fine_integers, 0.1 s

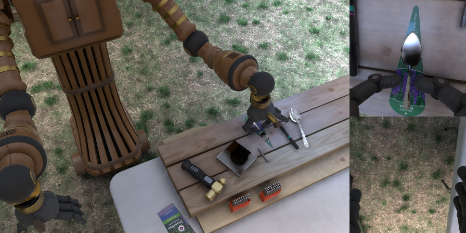R 700 -236 913, 0 0 -100, 0 100 0, 126, tips 0 -75 145, 23 74 147, 0 74 147, -23 74 147. L 606 492 796, 8 16 -98, 0 -99 -16, 16, tips 0 18 129, 23 -99 132, 0 -16 131, -23 -99 132. Camera 1084 -63 1713, -56 26 -79, 41 91 0
69973,-23648,91324,18,-31414,14,12610,0,-7529,14510,2303,7361,14675,0,7361,14675,-2303,7361,14675,60551,49155,79647,-29831,38,-1242,1635,0,1755,12886,2303,-9859,13211,0,-1650,13087,-2303,-9858,13212

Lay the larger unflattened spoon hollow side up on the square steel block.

69963,-23643,91351,13,-31415,19,12610,0,-7528,14510,2303,7361,14675,0,7361,14675,-2303,7360,14675,60588,49162,80403,-29832,38,-1242,1670,0,1834,12906,2303,-10168,12976,0,-1680,13082,-2303,-10167,12976
